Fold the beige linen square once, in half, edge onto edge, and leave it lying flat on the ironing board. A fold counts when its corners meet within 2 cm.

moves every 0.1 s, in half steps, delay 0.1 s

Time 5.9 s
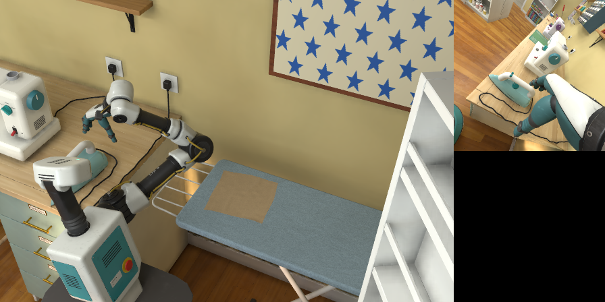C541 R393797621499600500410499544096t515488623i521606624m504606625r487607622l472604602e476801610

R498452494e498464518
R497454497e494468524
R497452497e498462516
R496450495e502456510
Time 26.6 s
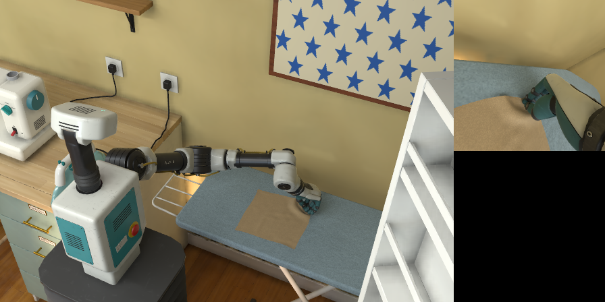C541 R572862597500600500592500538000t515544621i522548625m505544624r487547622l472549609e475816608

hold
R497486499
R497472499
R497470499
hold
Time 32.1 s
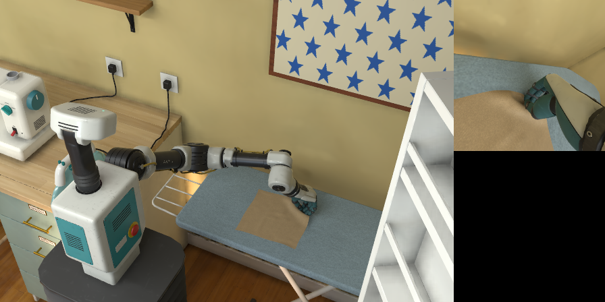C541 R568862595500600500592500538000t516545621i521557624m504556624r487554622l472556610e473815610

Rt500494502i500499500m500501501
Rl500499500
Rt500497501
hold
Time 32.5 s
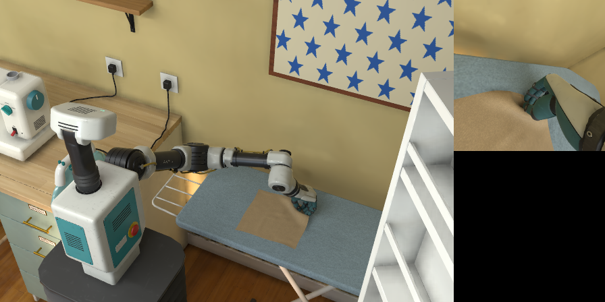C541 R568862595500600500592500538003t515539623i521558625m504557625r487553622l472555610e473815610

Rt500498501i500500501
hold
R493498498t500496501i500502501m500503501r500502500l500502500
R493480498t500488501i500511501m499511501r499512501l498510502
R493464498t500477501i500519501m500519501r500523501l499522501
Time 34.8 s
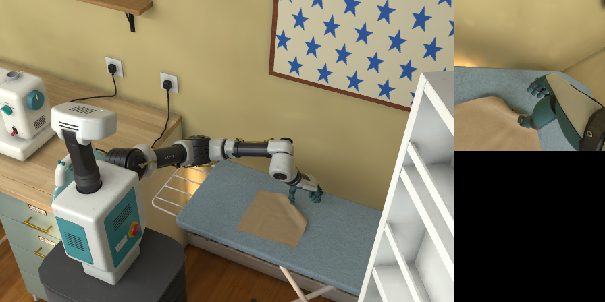C541 R567850595499600499592501539059t515510624i521583625m504583625r487584622l472586609e475809613

R476496473496480500500t500483500i500518500m500518500r500517500l500515495
R469502458493474498500t500480499i500519500m500521500r500519500l500517493
R465508454493474498500t500484498m500516500
R466516457493474498500i500506499r500507500l500506497
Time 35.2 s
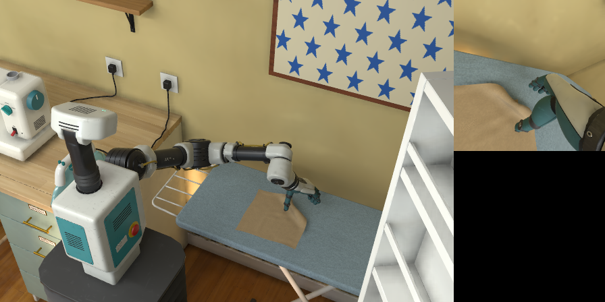C541 R562851587501600495585502553096t515491624i521603625m504604625r487602622l472602603e475813610

R472518466493474498500i500503499r500505500
R479518474493472498500m500501500r500503500
R484512481495474498500
R489506489497484497500
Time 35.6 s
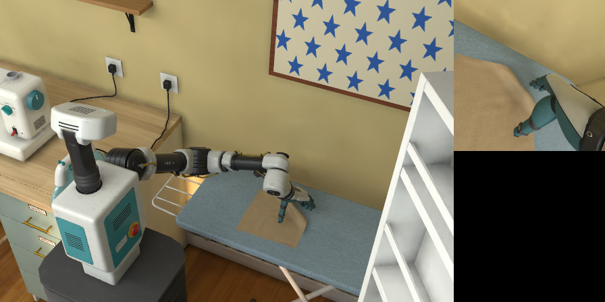C541 R558855582503599490573504568096t515488623i521605625m504606625r487607622l472605602e475818606

hold
hold
hold
hold
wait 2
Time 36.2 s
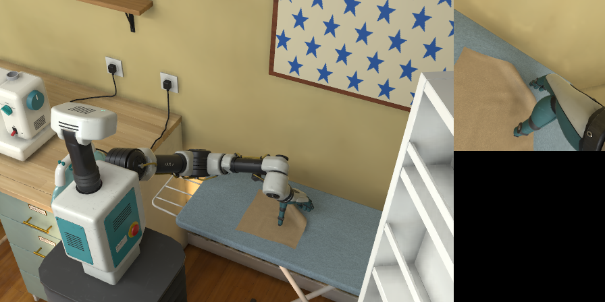C541 R557855581504599490571504570096t515488623i521605625m504606625r487607622l472605602e475818606

hold
hold
R497496499
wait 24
R497500499
R495512498500498500500
R494522496
R494522496
R494516496
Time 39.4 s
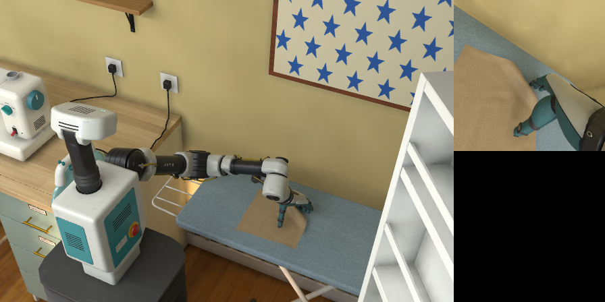C541 R557859581504599490571504571096t515488623i521605625m504606625r487607622l472605602e474820605

R495510498
R496506500
R497504499
R497502499
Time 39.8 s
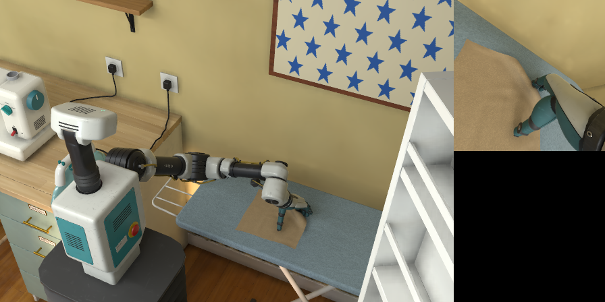C541 R557862581504599490571504571096t515488623i521605625m504606625r487607622l472605602e473821605

R497500499
hold
R497500499
Ri500502499
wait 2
Ri500503499
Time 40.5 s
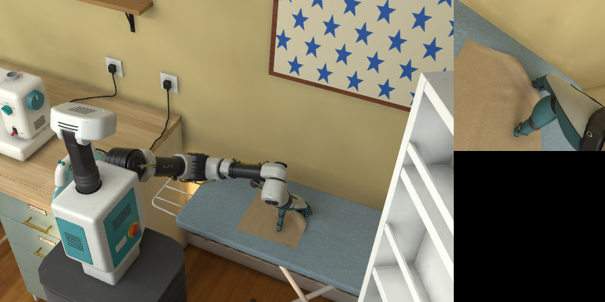C541 R557862581505599490571503571096t515488623i521604625m504606625r487607622l472605602e473822605

R497500499499500503500m500501500
Ri500504499
hold
Ri500501500
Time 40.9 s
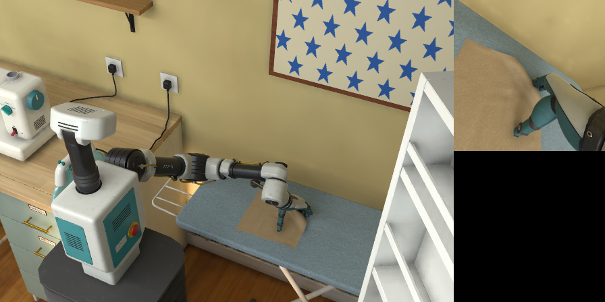C541 R557862581505599490571504571096t515488623i521607624m504606625r487607622l472605602e473822605

Ri500499500
R501500504498504501500i500498501
R507500512498510501500
R512500519499516503500
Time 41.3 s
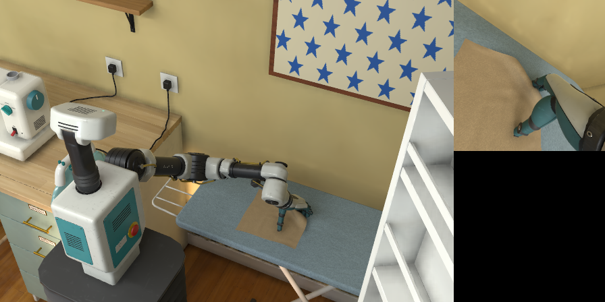C541 R558862582505599490573504568096t515488623i521605625m504606625r487607622l472605602e473821606

R518500523499520503500
R522500528500522500500
R522500530500524500500i500501500m499502500
R522498528498522501500
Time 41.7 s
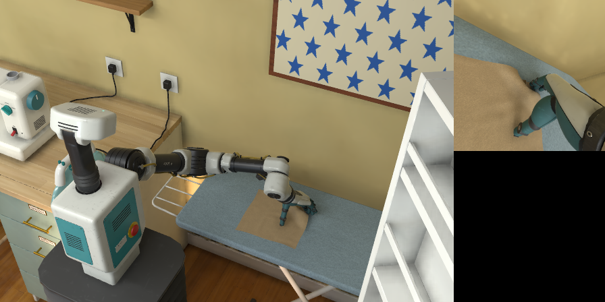C541 R562862587503599490582503556096t515488623i521606624m504605625r487607622l472605602e473817609

R519498527499520503500m500503500
R515500522499516503500
R510500515500512500500
R505500509
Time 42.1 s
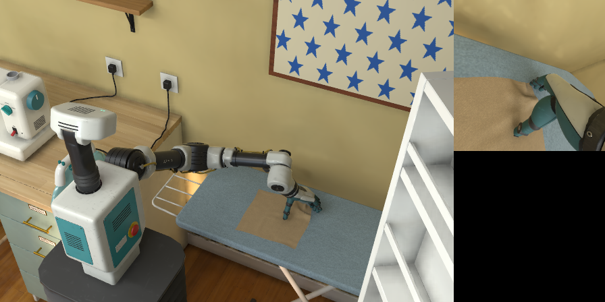C541 R566862591501599489589504546096t515488623i521606624m504607625r487607622l472605602e473815611

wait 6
Rm501501500
hold
hold
hold
hold
R495486504505504502500
R497476508510506505500
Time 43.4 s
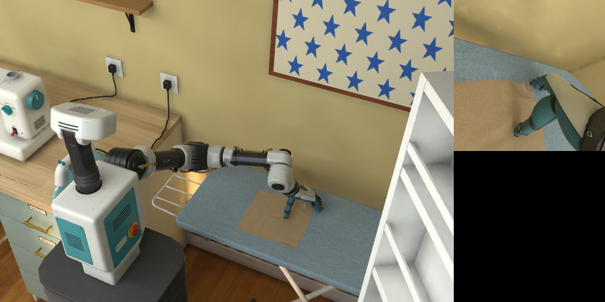C541 R566862592501600491589503545096t515488623i521606624m504607625r487607622l472605602e473814611

R496474512514508503500m500499500
R496480512513506501500
R495486510509504501500
hold
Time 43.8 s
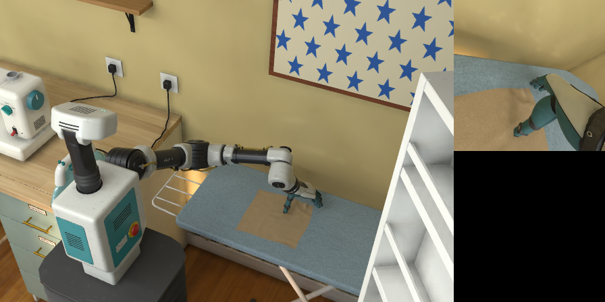C541 R566858595499600499591501541096t515488623i521606624m505607625r487607622l472605602e473813612

hold
hold
Rt502511502i500497501m499493500r500495500l500494503
Rt504523503m499485501r500491501l499493504
Rt504533503r500491501
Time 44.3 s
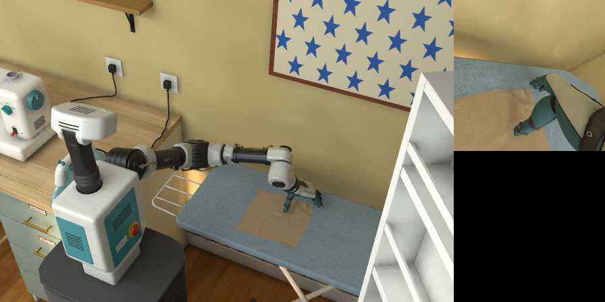C541 R566858595499600499591501541090t517498625i521604625m504600625r487602622l472600604e473813612

Rt504532501i500498501m500490500r500492501l500495503
Rt503525499r500494500l501493503
Ri500499500r500495499
Ri501503499r500496499
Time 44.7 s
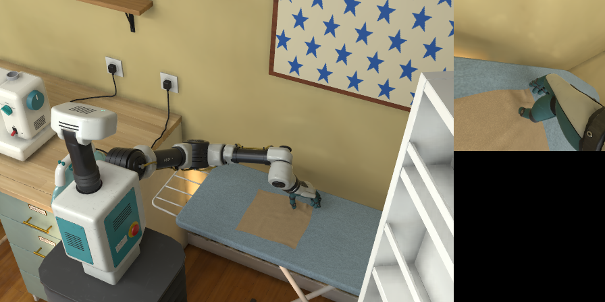C541 R566858595499600499591501541050t521531625i521602626m504590625r487593622l472593608e473813612

Rr500497499
Ri501506498
Ri500503499
hold
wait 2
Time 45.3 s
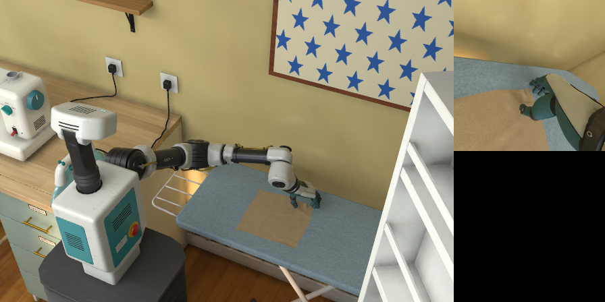C541 R566858595499600499591501541050t521533625i522606624m504590625r487590621l472592608e473813612

hold
Ri500499500
hold
Ri500498500
Ri500495501
Ri500494501
Ri500493501
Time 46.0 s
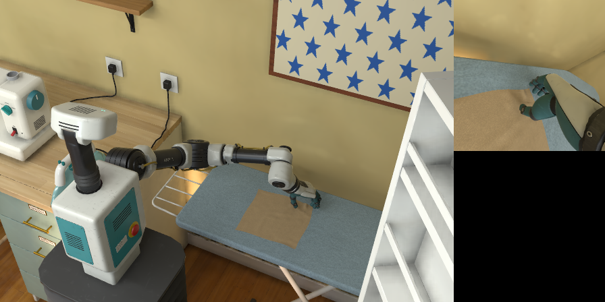C541 R566858595499600499591501541048t521533625i522602625m504590625r487590621l472592608e473813612

Ri500494501
Ri500494501
Ri500495500
hold
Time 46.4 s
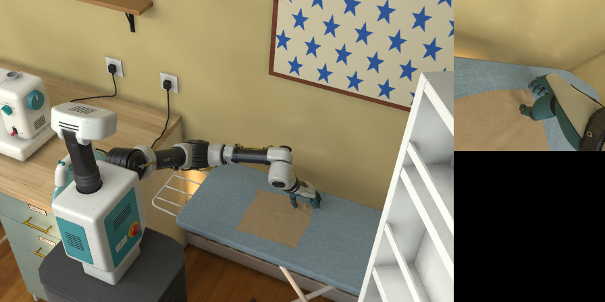C541 R566858595499600499591501541044t521533625i522594626m504590625r487590621l472592608e473813612

Ri500497500
R497500497i500498500
R496508495
R493512494
R494512496
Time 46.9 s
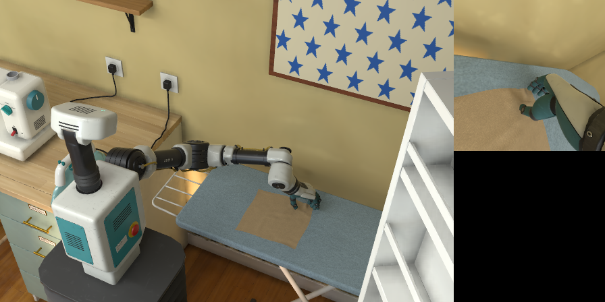C541 R566860595499600499591501541042t521533625i521590626m504590625r487590621l472592608e473814611

R497510497
R497510497
R495506498
R495506498
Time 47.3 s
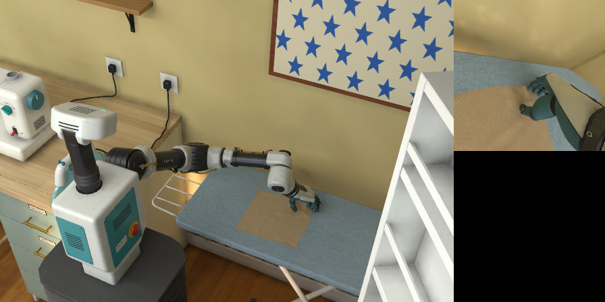C541 R566862594499600499591501541042t521533625i521590626m504590625r487590621l472592608e473815611

Rm500499500
hold
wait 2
Rt499500500
R497506499499500503500
